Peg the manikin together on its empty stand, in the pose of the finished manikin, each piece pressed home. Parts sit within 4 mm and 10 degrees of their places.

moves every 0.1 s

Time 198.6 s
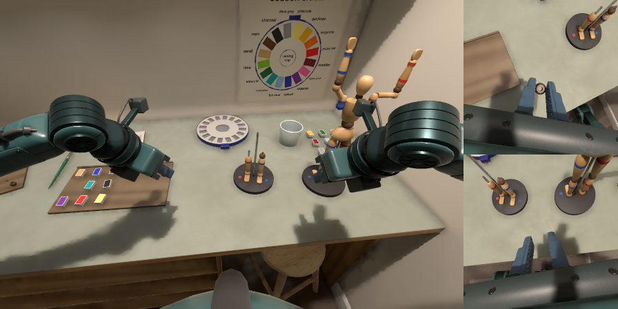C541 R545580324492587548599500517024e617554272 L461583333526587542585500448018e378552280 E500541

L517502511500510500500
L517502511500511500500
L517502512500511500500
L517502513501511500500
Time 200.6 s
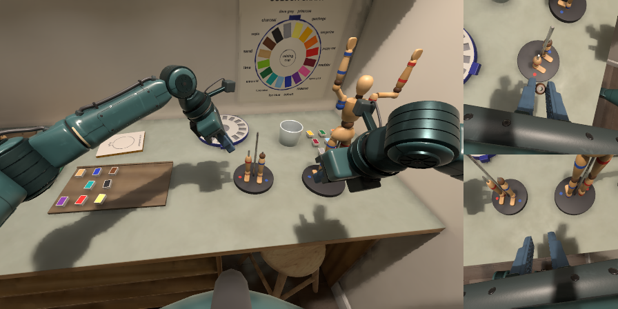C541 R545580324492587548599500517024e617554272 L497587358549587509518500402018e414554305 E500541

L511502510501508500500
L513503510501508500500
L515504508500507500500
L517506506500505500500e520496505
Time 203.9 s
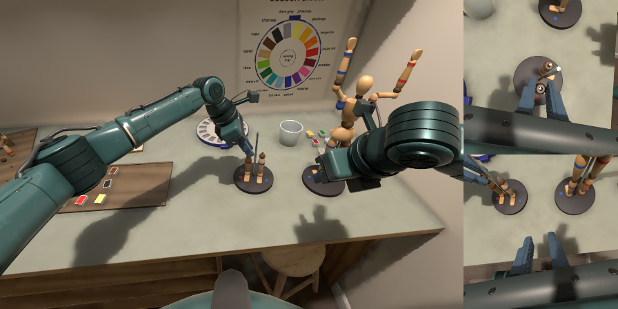C541 R545581324492587548599500517024e617555272 L511596363550587501503500400018e431556309 E500541

L501502500
L501503500
L500503500
L499503500
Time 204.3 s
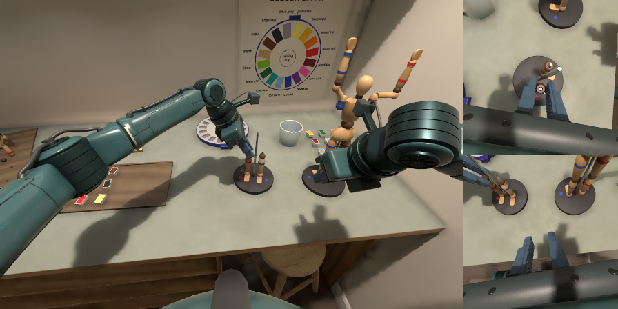C541 R545581324492587548599500517024e617555272 L511597363550587501503500400018e431556308 E500541

L499503500
L500503499
L500503499
L500504500
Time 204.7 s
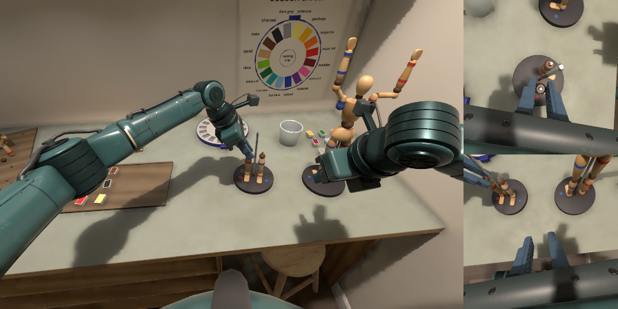C541 R545581324492587548599500517024e617555272 L511598362550587502503500400018e431557308 E500541

L500504500
L500504500
L500505500
L499506500
L500508500
hold
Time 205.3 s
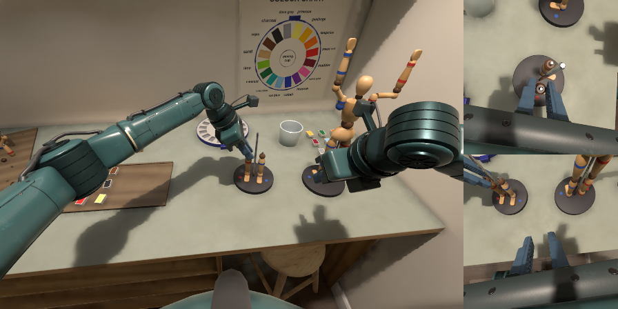C541 R545581324492587548599500517024e617555273 L511599363551586502503500400018e431558308 E500541

hold
L499508500
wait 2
L500506500
L500504500
L500503500
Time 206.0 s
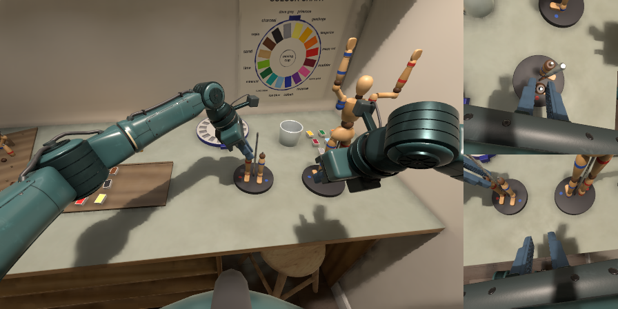C541 R545581324492587548599500517024e617555272 L511599363550586502503500400018e431557308 E500541

L500501500
L499500500
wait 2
L500500501
hold
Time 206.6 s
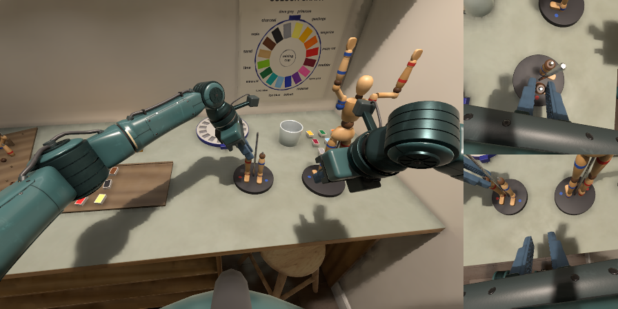C541 R545581324492587548599500517024e617555272 L511599363550587501503500400018e431557308 E500541

hold
hold
L500498500
hold
L500498500
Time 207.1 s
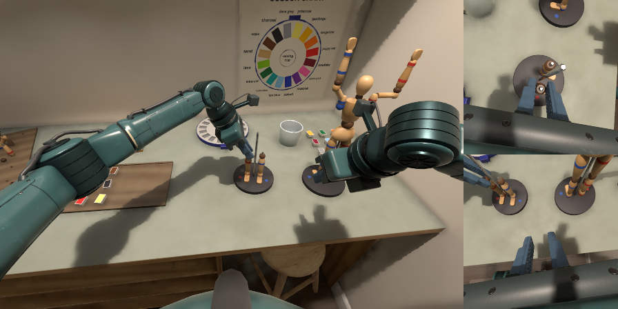C541 R545581324492587548599500517024e617555272 L511598363550587501503500400018e431557308 E500541

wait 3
L500501500
L499502500
hold
L500502500
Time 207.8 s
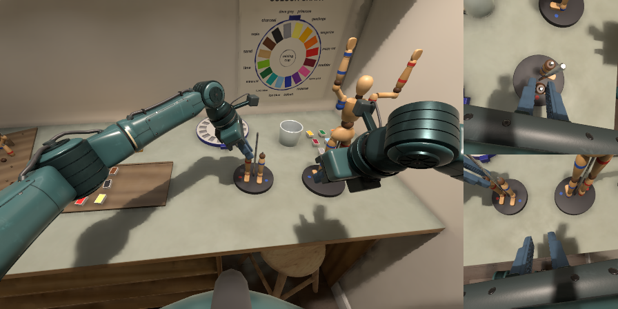C541 R545581324492587548599500517024e617555272 L511598363550587501503500400018e431557308 E500541

hold
L500501500500500500515
L500500500500500500506
hold
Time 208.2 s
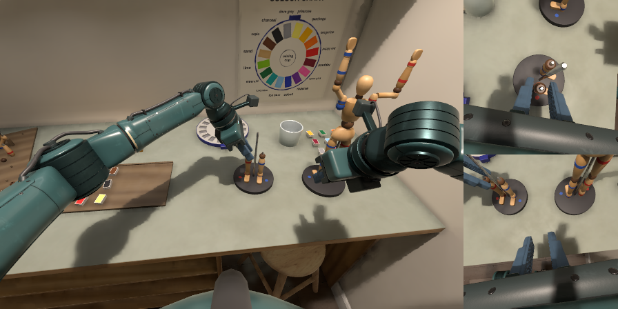C541 R545581324492587548599500517024e617555272 L511599363550587502503500400024e431557308 E500541

hold
hold
hold
R500500501501500500500 L493493499
R500500502 L486486498
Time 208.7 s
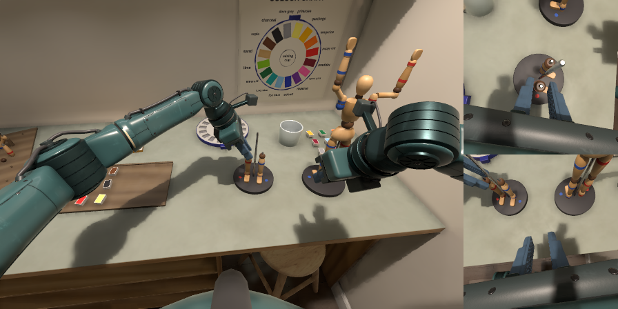C541 R545581325492587549599500517024e617555272 L509597362550587502503500400024e430557308 E500541

R500501502501500501500 L482484497500498499500
R500501503502500501504 L483486495500496499500e477495497
R501501503 L486491495501493499500e477497496
R501501503502500500500 L489494495501492499500
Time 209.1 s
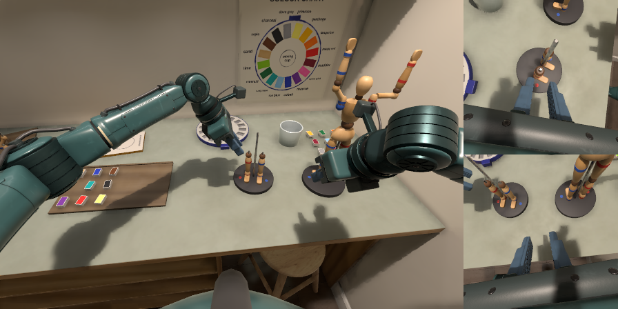C541 R546581326491586551599500517028e618555271 L503592361551586506511501401024e421556307 E500541

R500500503502501500500 L490498495500491498500
R500499502502500500500 L490497495500490497504
R500499502502500501500 L489497495501489497500
R500500503503500501500 L489496494501489498500
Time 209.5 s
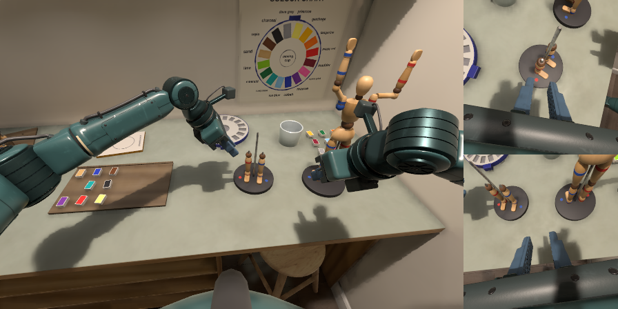C541 R546581327490584554599501517028e618555271 L498591359552584515525501403024e413557304 E500541

R500500503 L488496494501489498500
R500501503502500500500 L486496494501488497505
R500501503503500500500 L486496493501487497500
R500501502503500500500 L487496492501487497500
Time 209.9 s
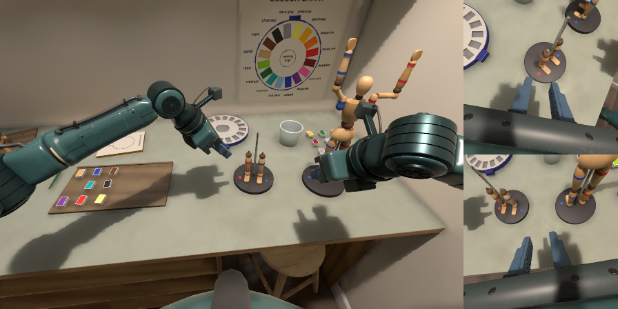C541 R546581328490582557599500517028e619556270 L493589356552582526543501410029e404558300 E500541

R500500503503500501500 L487496493501487497500
R500500504503500501505 L485496493501487497500
R500500504503500501500 L482496491501487497500e480497488
R500500504503500500500 L479495488501486498500
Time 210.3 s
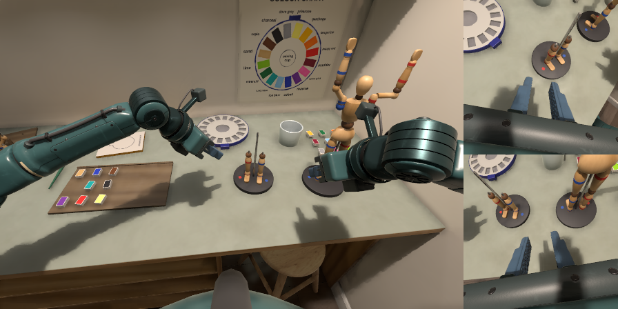C541 R546581330489579560599501517033e619556269 L486587353549579537559501420029e396558295 E500541

R501501504503500500497 L475494487501486498500
R500501504503500500500 L472495486502487498500
R500501503502500501500 L470495484502487498500
R500500502502500501500 L470496482502488499505
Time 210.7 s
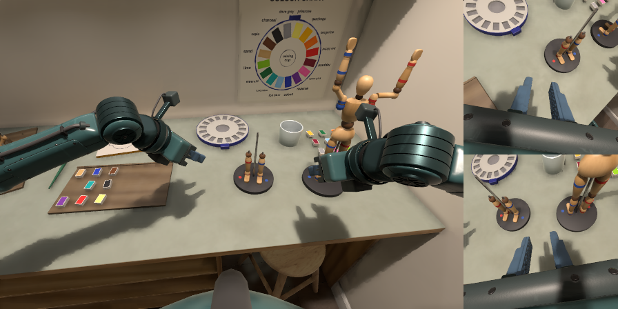C541 R546582331489577563599501517030e619556268 L474585346543576548574501433029e385557287 E500541

R501500502503500500500 L472496484502488499500
R500500503503500500500 L474497486502489499500
R500501503502500501505 L476498487502490499500
R500501502502500501503 L478498487501490499500
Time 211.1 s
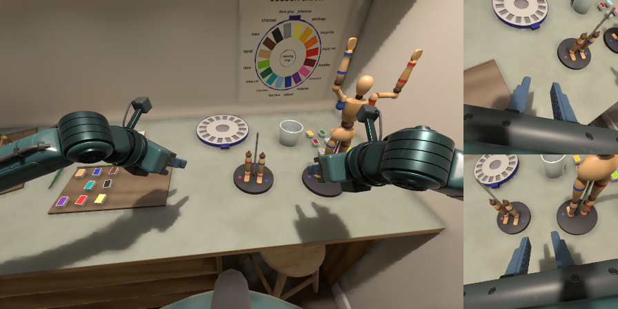C541 R546582332488575566599501517035e620557267 L463583341536574557584501445034e377556277 E500541

R500500502 L480498488501490499500
R500500502502500500500 L480497489502491499500
R500500503502501500500 L480497490501492499500
R500501502502501500500 L480496491501492499500
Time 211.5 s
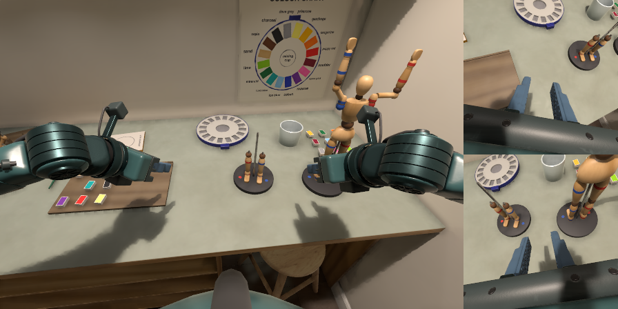C541 R546582333489573568599500516033e620557267 L455582336529572563590501457034e372554270 E500541

R500501502 L482497491501492499500
R500500501501500500500 L484499491501493499500
R500500501 L490500494501495499500
hold
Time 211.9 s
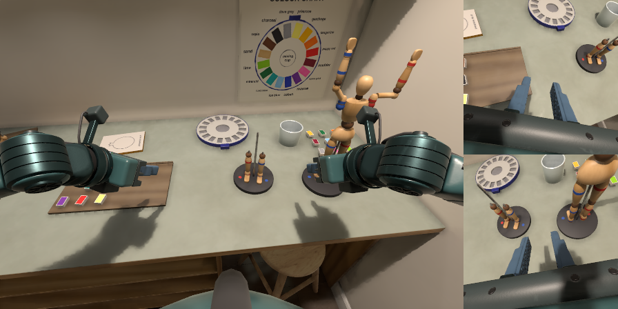C541 R546582334489572569599500516033e620558267 L449581333525571566594500465034e368552263 E500541

hold
hold
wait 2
B500502500
B500504500
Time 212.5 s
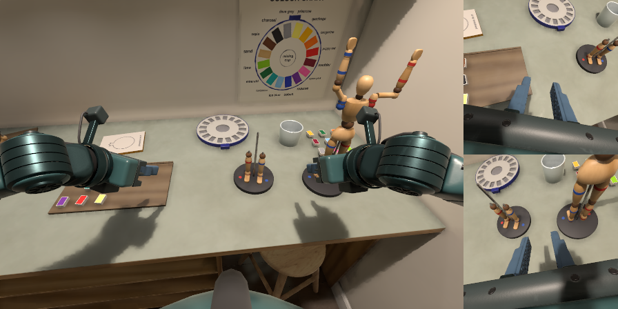C541 R546582334489572569599500516033e620558266 L449581333525571566594500465034e368552263 E500541

B500506500
B500507501
B500509501
B500510501
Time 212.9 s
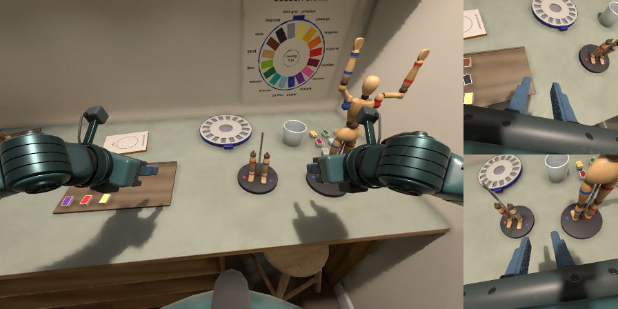C541 R546582334489572569599500516033e620558266 L449581333525571566594500465034e369552263 E500541

B501512500
B501513500
B501515501
B500516501
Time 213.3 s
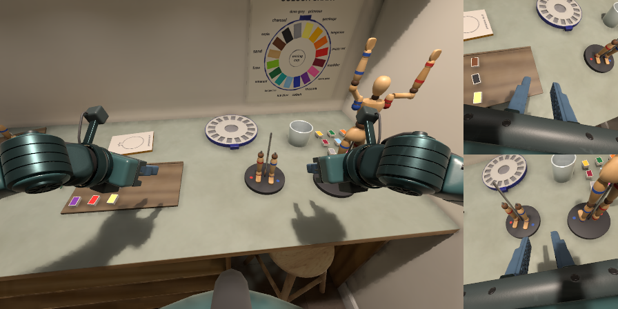C541 R546582334489572569599500516033e621558266 L449581333525571566594500465034e369552263 E500541

B500517501
B500519501
B501521501
B501522501
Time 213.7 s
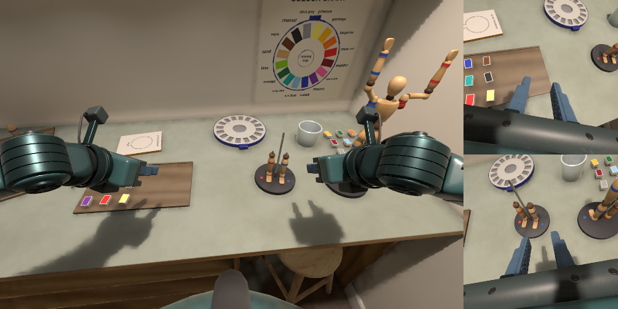C541 R546582334489572569599500516033e621558266 L449581334525571566594500465034e369552263 E500541

B501523502
B500524502
B500526501
B501527501
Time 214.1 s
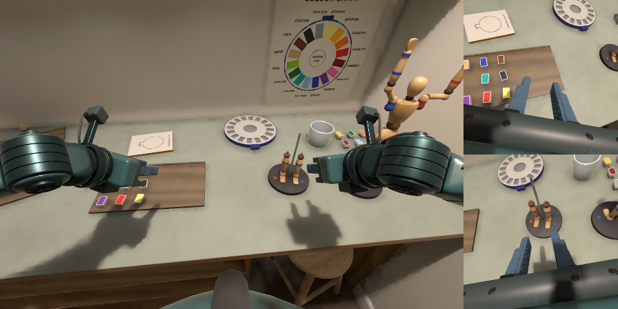C541 R546582334489572569599500516033e620558267 L449581333525571566594500465034e368552263 E500541

B501528502
B501529502
B501531502
B501532502
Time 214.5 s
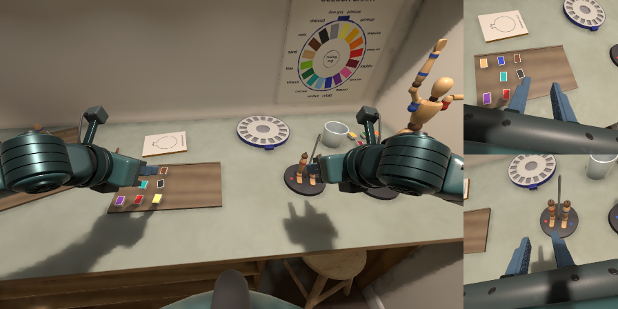C541 R546582334489572569599500516033e622558266 L449581334525571566594500465034e370552264 E500541

B501533502
B501534502
B501535502
B501536502
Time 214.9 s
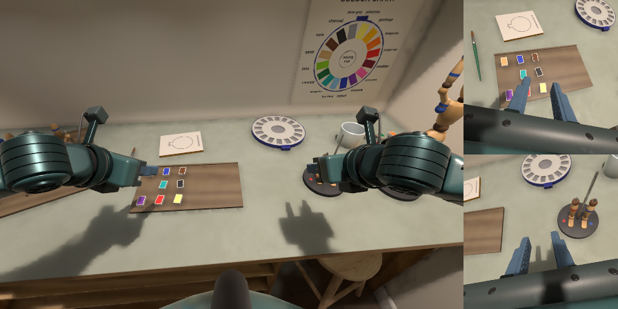C541 R546582334489572569599500516033e622558266 L449581333525571566594500465034e370552263 E500541

B501536502
B501537502
B501538502
B501539502
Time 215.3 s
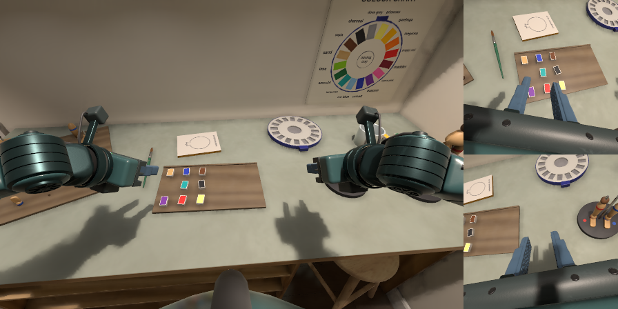C541 R546582334489572569599500516033e622558266 L449581333525571566594500465034e370552263 E500541

B501539502
B501540502
B501541502
B501541502
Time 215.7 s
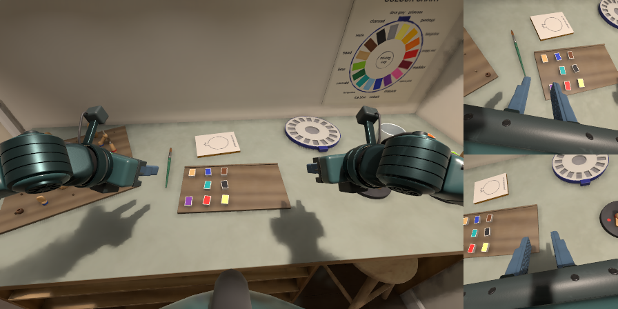C541 R546582334489572569599500516033e622558266 L449581333525571566594500465034e370552263 E500541

B501541503
B501542503
B501542502
B501542502
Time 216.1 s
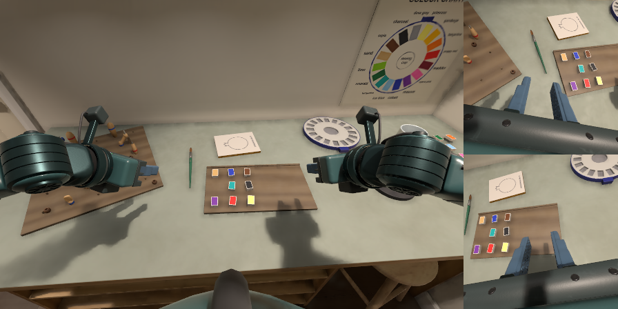C541 R546582334489572569599500516033e622558266 L449581333525571566594500465034e370552263 E500541

B501542502
B501543503
B501543503
B501543503
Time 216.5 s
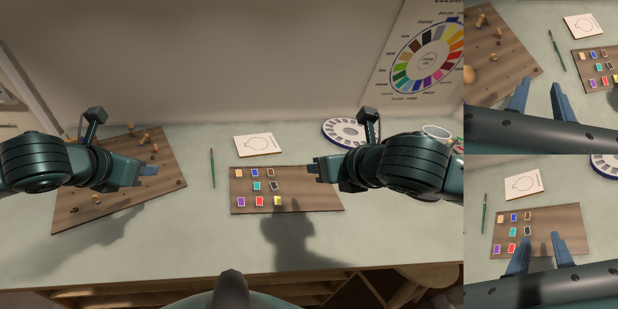C541 R546582334489572569599500516033e622558266 L449581333525571566594500465034e370552263 E500541

B501543502
B501542502
B501542502
B501542502
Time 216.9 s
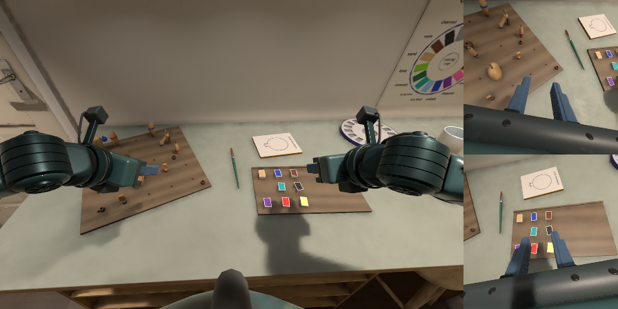C541 R546582334489572569599500516033e622558266 L449581333525571566594500465034e370552263 E500541

B501542502
B501542503
B501541503
B501540502
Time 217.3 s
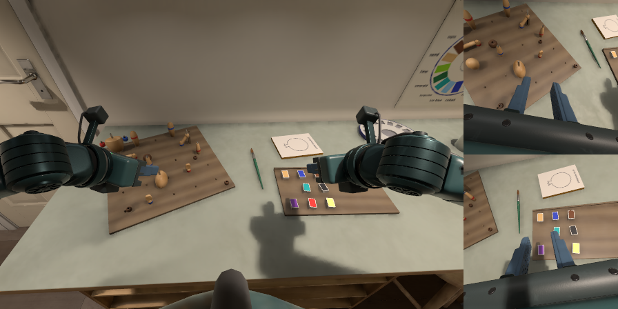C541 R546582334489572569599500516033e622558266 L449581333525571566594500465034e370552263 E500541

B501540502
B501540502
B501539502
B501538502
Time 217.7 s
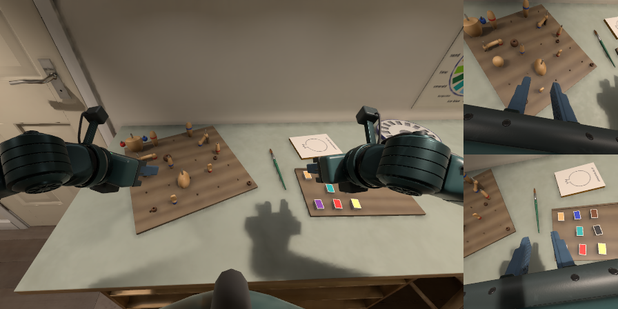C541 R546582334489572569599500516033e620558266 L449581333525571566594500465034e368552263 E500541

B501537503
B501537502
B501536502
B501535502
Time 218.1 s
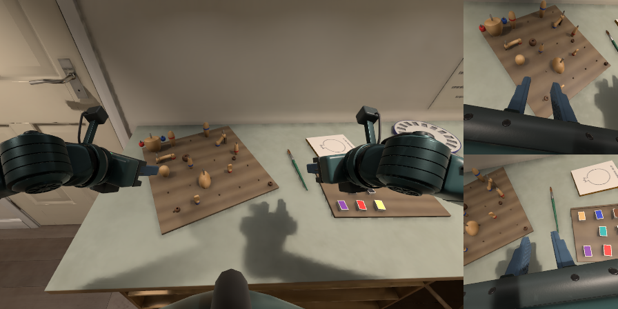C541 R546582334489572569599500516033e622558266 L449581333525571566594500465034e370552263 E500541

B501534502
B501533502
B501532502
B501531502
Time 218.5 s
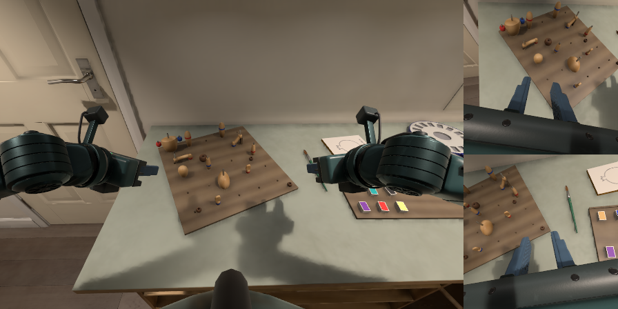C541 R546582334489572569599500516033e622558266 L449581333525571566594500465034e370552263 E500541

B501530501
B501528501
B500527502
B500526502
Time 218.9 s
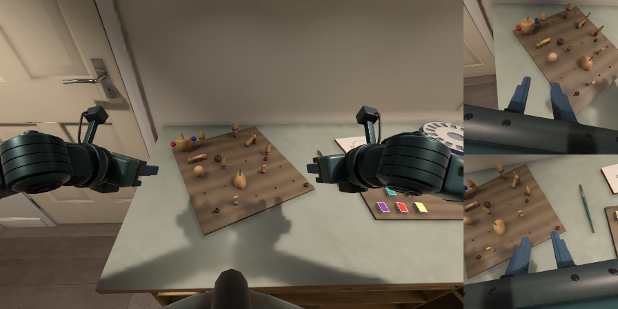C541 R546582334489572569599500516033e621558266 L449581333525571566594500465034e369552264 E500541

B501525501
B501523501
B501522501
B500521502
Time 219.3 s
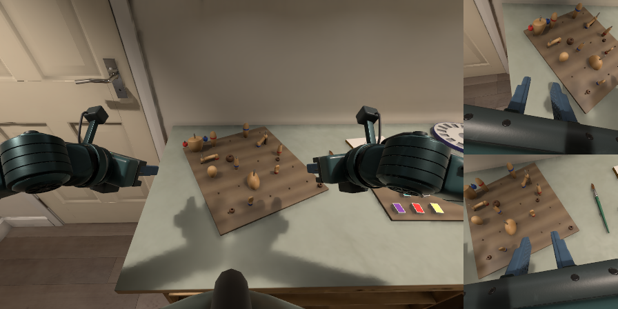C541 R546582334489572569599500516033e620558266 L449581333525571566594500465034e368552263 E500541

B500520501
B500518501
B501516501
B501515501
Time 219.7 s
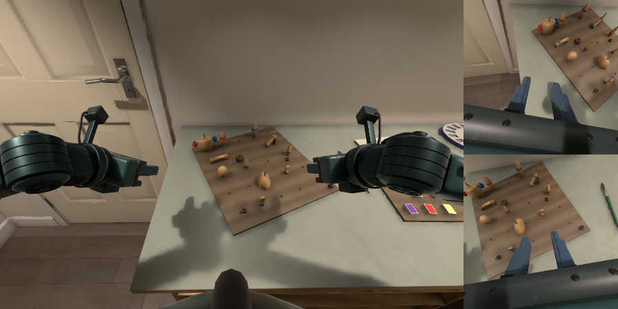C541 R546582334489572569599500516033e621558266 L449581334525571566594500465034e369552263 E500541

B500513501
B500512501
B500510501
B501509500
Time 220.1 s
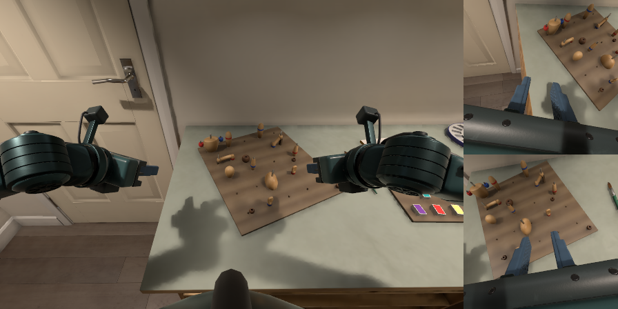C541 R546582334489572569599500516033e620558266 L449581333525571566594500465034e369552263 E500541

B500507500
B500506500
B500504500
hold
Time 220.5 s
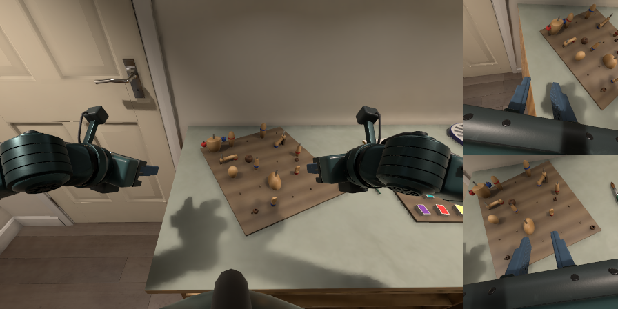C541 R546582334489572569599500516033e620558267 L449581334525571566594500465034e368552263 E500541

hold
hold
hold
L501500501
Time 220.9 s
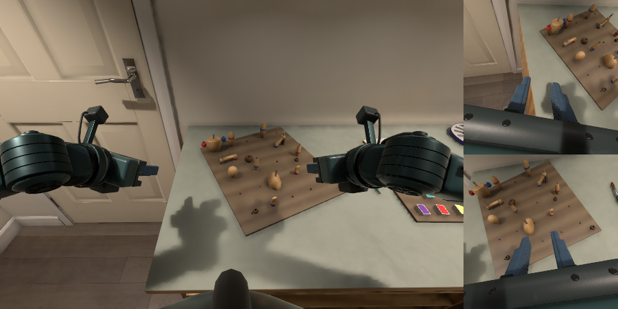C541 R546582334489572569599500516033e620558267 L449581333525571566594500465034e368552263 E500541

L505500507
L509501513500501500500
L512502516
L513502518500501500500
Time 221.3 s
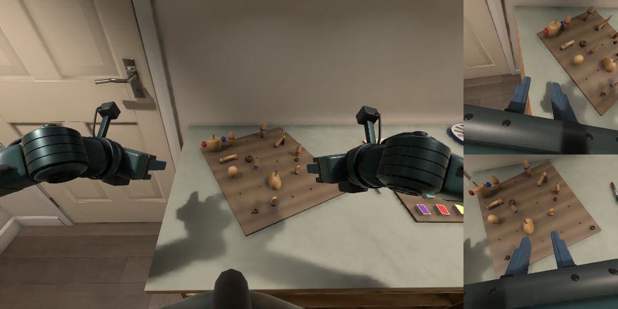C541 R546582334489572569599500516033e620558266 L453582339525571566593500464034e371555269 E500541

L514501519500502500500
L514502520
L514502521500501500500
L515503522500501500500
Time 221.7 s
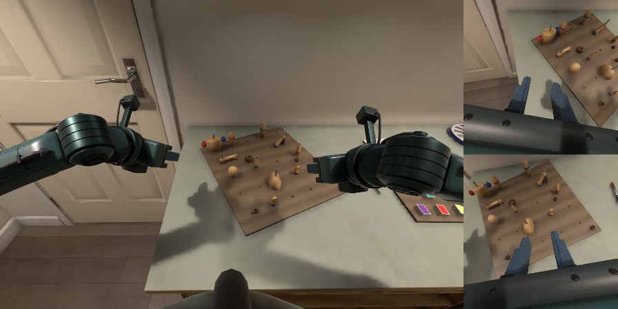C541 R546582334489572569599500516033e620558266 L459583348527571565593500462034e377558277 E500541

L516502524500502500500
L518502525501502500500
L519502526501502500500
L520503528500502500500
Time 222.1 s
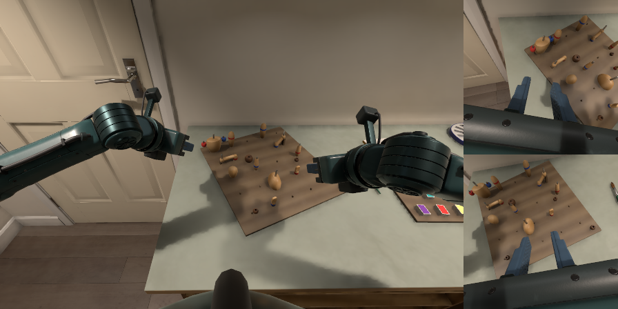C541 R546582334489572569599500516033e620558267 L467584358528571565591500459034e385560285 E500541

L521503528500502500500
L521504528500502500500e523500520
L521504528500502500500e523498519
L520502530501502500500
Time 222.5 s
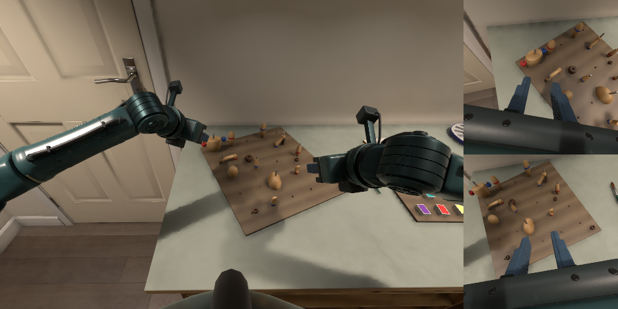C541 R546582334489572569599500516033e620558267 L476585370530571563590500457034e395561294 E500541

L520503531500502500500
L520504531500502500500
L519504530500502500500
L519503529501502499500
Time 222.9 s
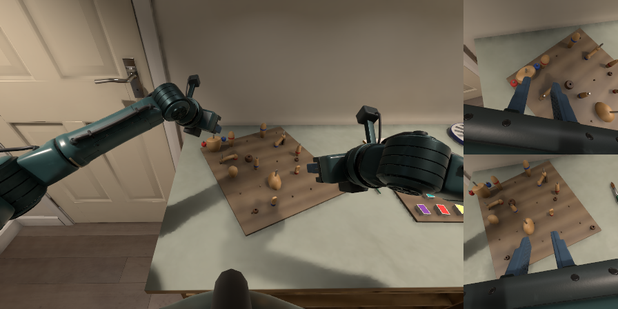C541 R546582334489572569599500516033e620558267 L484587383532571562589500454034e407560301 E500541

L519503528501502499500
L519505527
L517509525500501500500
L514514523
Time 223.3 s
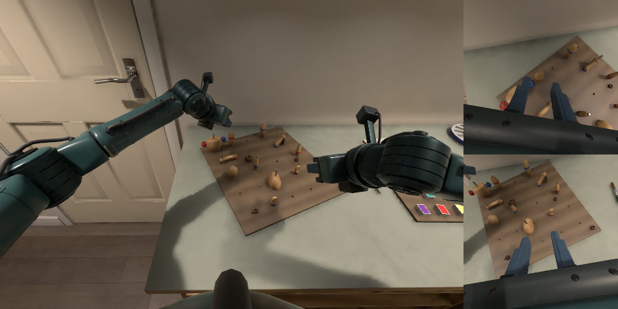C541 R546582334489572569599500516033e620558267 L492590394534571561588500452034e420560306 E500541

L512518520
L510519517501501500500
L508520514
L505521511500500500500
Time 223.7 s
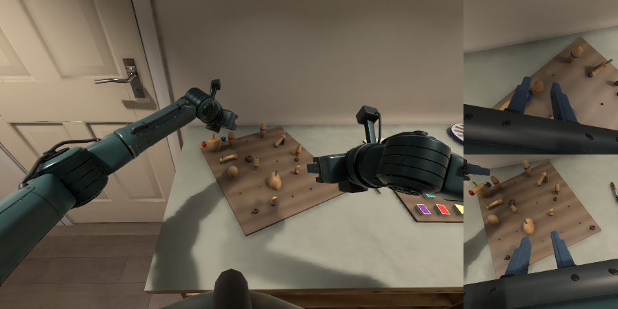C541 R546582334489572569599500516033e620558267 L496597400534571562587500451034e430561307 E500541

L504521508
L503520507
L503520505
L502519503
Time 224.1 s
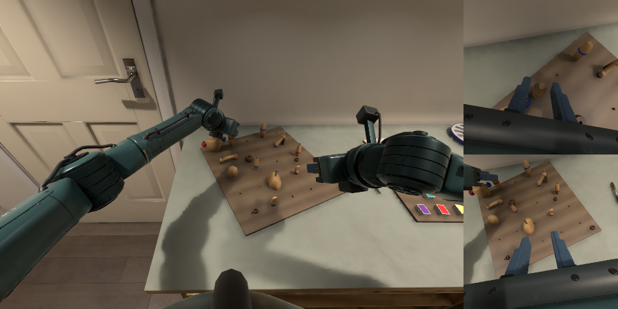C541 R546582334489572569599500516033e620558267 L498607404534571561587500451034e436563307 E500541

L502512502
hold
hold
hold
L500501499
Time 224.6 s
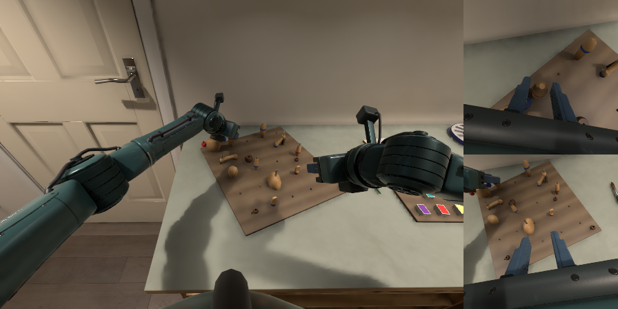C541 R546582334489572569599500516033e620558267 L498609404534571562587500451034e438564307 E500541

hold
L500502499
hold
hold
